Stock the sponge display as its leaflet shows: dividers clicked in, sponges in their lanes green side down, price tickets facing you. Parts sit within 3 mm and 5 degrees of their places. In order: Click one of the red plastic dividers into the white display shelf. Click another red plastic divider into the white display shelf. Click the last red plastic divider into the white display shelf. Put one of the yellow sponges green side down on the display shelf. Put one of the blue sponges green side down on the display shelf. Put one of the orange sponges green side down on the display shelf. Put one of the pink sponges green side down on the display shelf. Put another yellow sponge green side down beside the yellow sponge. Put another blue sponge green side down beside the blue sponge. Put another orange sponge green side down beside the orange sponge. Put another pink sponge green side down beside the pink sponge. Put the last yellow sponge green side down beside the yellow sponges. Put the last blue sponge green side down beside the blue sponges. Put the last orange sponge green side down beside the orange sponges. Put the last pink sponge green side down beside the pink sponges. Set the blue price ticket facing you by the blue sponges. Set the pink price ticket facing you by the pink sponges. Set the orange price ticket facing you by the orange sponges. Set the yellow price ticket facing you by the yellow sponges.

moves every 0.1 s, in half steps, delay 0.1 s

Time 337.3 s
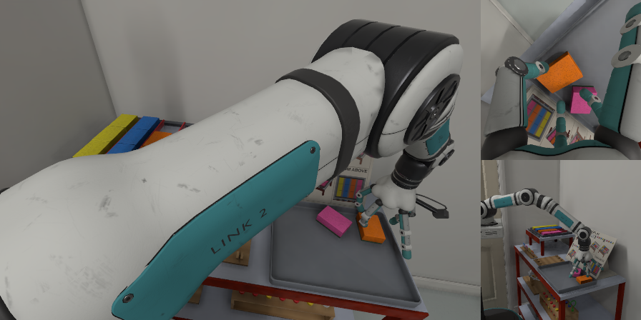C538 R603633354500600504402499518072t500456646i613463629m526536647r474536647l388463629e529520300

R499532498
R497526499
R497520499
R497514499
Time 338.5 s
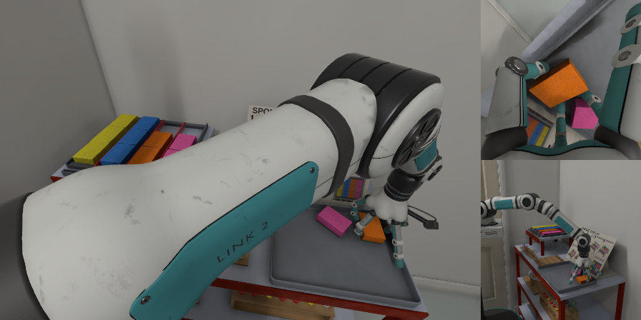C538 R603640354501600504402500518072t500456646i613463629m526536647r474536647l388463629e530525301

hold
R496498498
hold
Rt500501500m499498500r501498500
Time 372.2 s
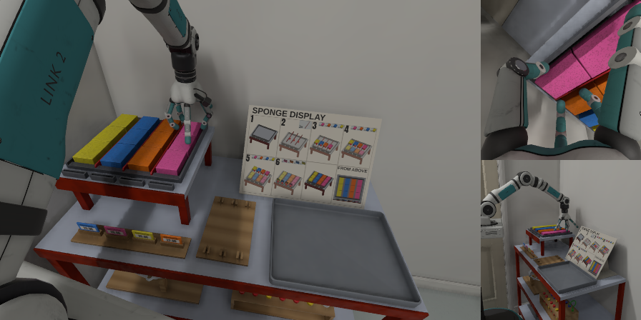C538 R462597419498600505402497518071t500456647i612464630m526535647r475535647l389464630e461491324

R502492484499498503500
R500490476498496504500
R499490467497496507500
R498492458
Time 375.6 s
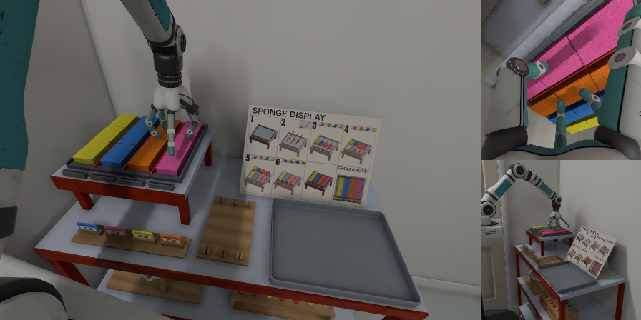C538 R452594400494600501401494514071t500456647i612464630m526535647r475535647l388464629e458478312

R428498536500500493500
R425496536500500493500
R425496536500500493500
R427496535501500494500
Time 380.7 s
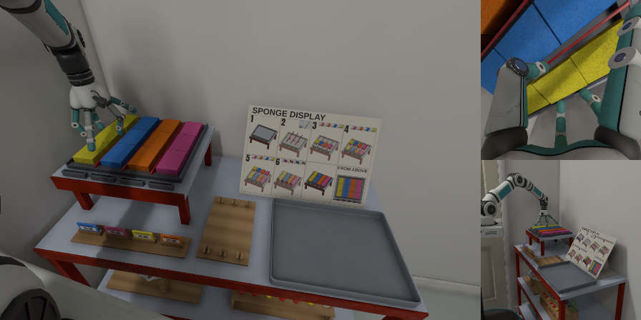C538 R400598404511599498402511514071t500456647i612464630m526535647r475535647l388464629e430493319

R504498499
R506498501
hold
hold
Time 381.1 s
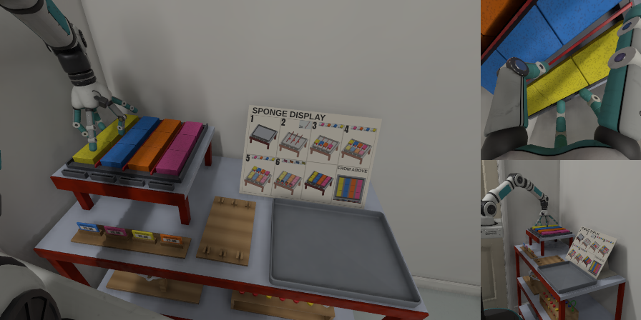C538 R401598404511599498402511514071t500456647i612464630m526535647r475535647l388464629e430493320

hold
hold
R501486497
R501476497
R503464493501506502500
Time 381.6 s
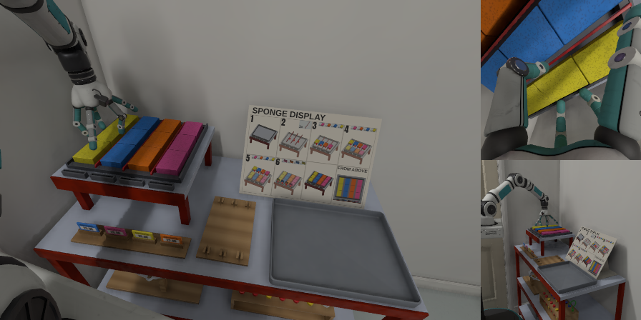C538 R401596405511599498402511514071t500456647i612464630m526535647r475535647l388464629e431492319

R507460486501514504500
R513458477501520504500
R515462468502526506500t500503500m498498500r501498500
R512472461502530506500t500504499m498497499r502497499l500500501
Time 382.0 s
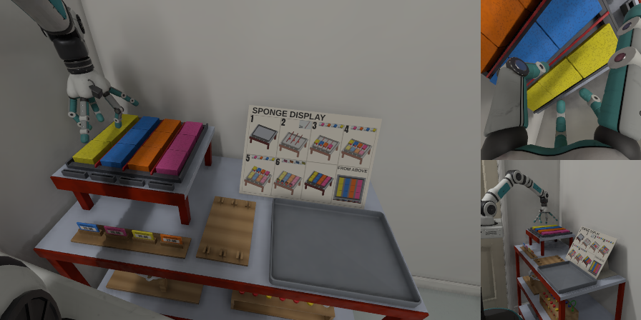C538 R402589401508600498403508525071t500456647i612464630m526535647r475535647l388464629e433487316

R507484457501532504500t500507498i498500502m496495498r503495498l504501504
R503492454501532504500t500503500i501499499m498498500r502497500l500499500
R503496454503532505500t500501500m500499500r500499500l500500499
R502498453503532505500t500503500i499500500m498497500r502498500l500500499
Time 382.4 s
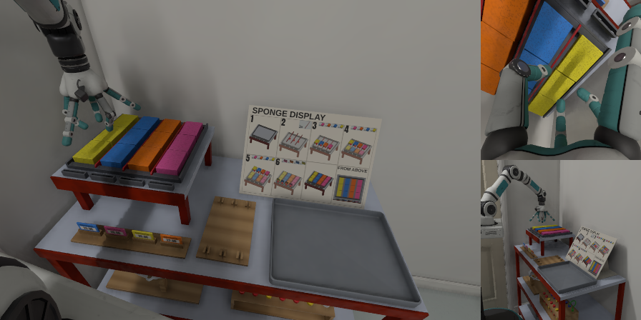C538 R403586393503600498412504547061t500462646i612464630m523532646r477531646l389464631e436479309

R501498451501532504500t500502500i501500499m499498500r501499500l499500499
R499498452502532503500t500504500m497497500r503497500
R499498452502532503500t500504500m498497500r502497500
R499500452502532503500t500504500m497497500r502497500
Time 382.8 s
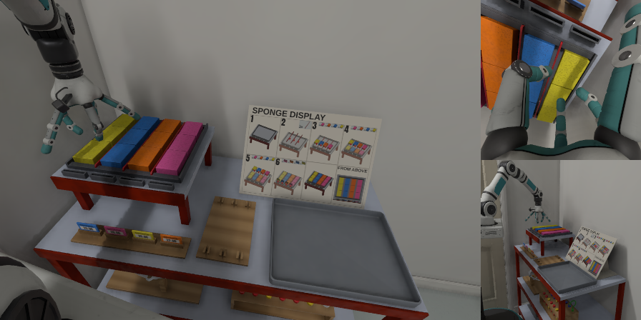C538 R403586383500600500426500567055t500465646i613463629m521529646r479529646l387463629e437473302

R500500454502532503500t500504500m497496500r503496500
R500498454505532504500t500504500
R500498454505532504500t500505500m497496500r503496500
R499498452504532502500m498496500r502497500
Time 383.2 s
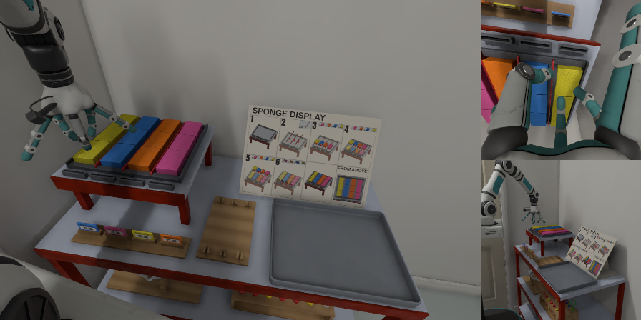C538 R403587373498600503444496583046t500470646i613463629m518525646r482526646l388463629e439468295

R500498454504532502500t500505500m497495500r503496500
R500500454504532502500r504494500
R502500453504532502500t500505500m497496500r506492500
R502498453504532502500m497496500r506492500
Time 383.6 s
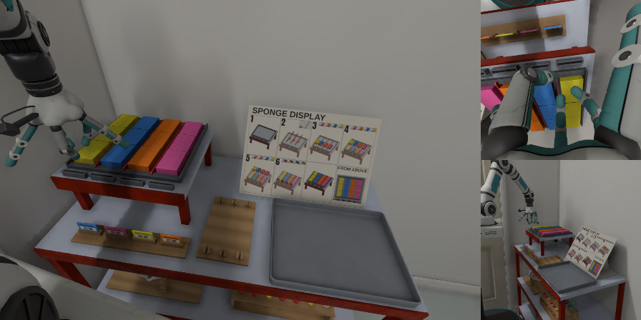C538 R402587363498600507469492595033t500476646i613463629m515520646r486519647l388463629e441462286

R502498453504532502500t500504500r503496500
R499502452504532502500t500504500m497496500r502497500
R498506453506532501500t500504500m497496500
R499512455504530499500t500500499m499500500
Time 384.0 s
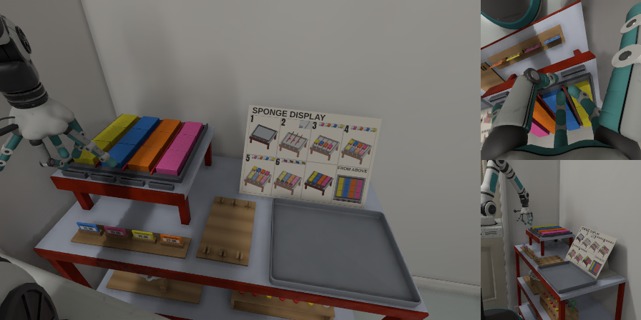C538 R402588354498599511490489599023t500480646i613463629m512517647r489515647l388463629e442460281

R498520458504528499500t500503498i497501503m498497498r503496498l502501502
R500526464504522499500t500500501i499500500m499499500r500499500l499500500
R500530471504518499500t500499501m500499500r501499500
R500524478503512501500t500502499i498501502m498498499r502498499l502500502
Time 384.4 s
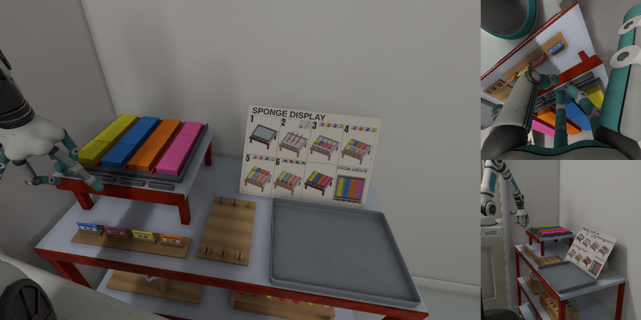C538 R402593346501599514508485599018t500482646i611464630m510515646r491513646l387464630e442459277

R499516484501508502500t500506497i495502504m497495497r503496497l506502505
R499506491i494502505m497495498l508502507
Rt500503499i494502505m498497499
R502500499i494502505r501499500l506502505
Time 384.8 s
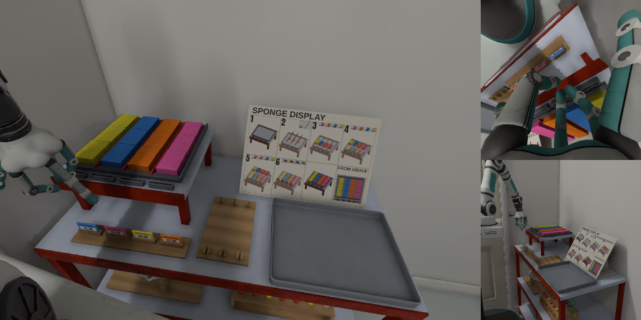C538 R401596344502599515514485598009t500487644i606466634m508510644r493509644l394465635e441459277

Rt500495503i507498495m502503502r497504503l493498494
Rt500497502i507497494m501502502r498503502
Rt500497502i508497493m502503502r497504502l493498494
Rl496499496
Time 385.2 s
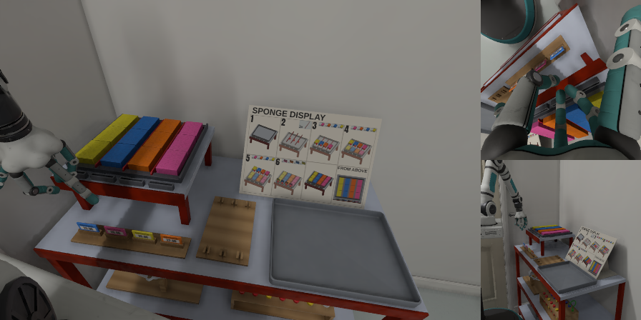C538 R401596344502599515514485598015t500483646i610464631m509512646r491512646l389464631e441459277

R502498499
hold
Rl497499497
Rl497499498
hold
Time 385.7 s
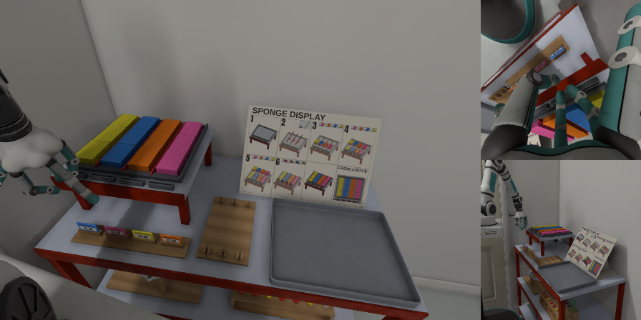C538 R401596344502599515513485598017t500483646i613463629m510513646r490514646l390464632e441459277

R502502499
R502514499e498516501
R502528499e500534500
R503542498e498544501
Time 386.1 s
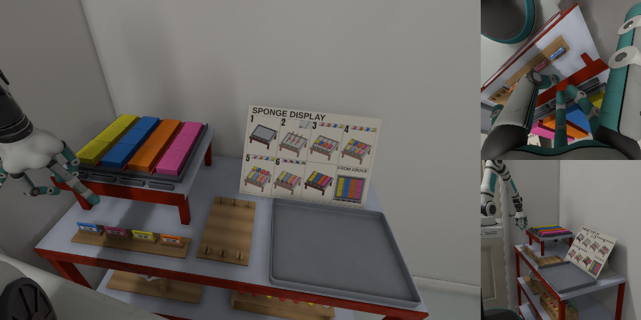C538 R401597344502599515514485598018t500483646i613463629m510513646r490514646l388464629e440461278

R502550499e493546507
R502548499e494544506
R502544499e497544502
R502540499e498544501
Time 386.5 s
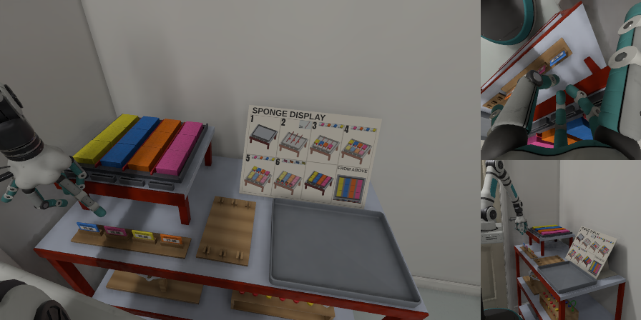C538 R401608344502599515514485598018t500483646i613463629m510513646r490514646l388464629e440470279

R503538498e499542498
R502538499e499542498
R501540497e498544501
R501536497e501542497
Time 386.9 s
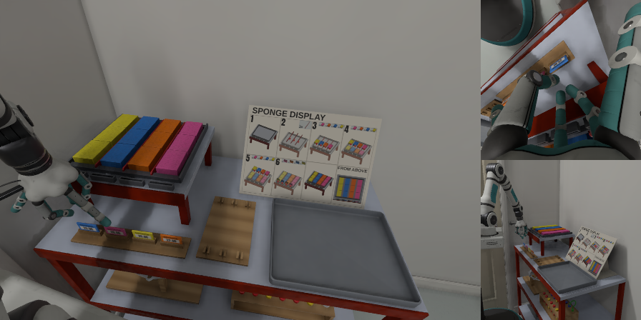C538 R402618344502599515514485598018t500483646i613463629m510513646r490514646l388464629e440481279

R502522499e504534492
R502508499
R502500499
hold
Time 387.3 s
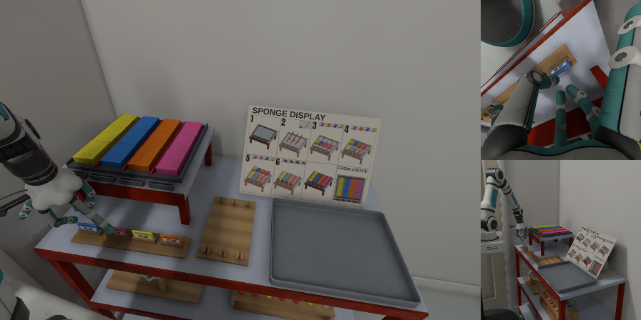C538 R401622344502599515513485598018t500483646i613463629m510513646r490514646l388464629e441486277

hold
hold
R502504499
R503512501
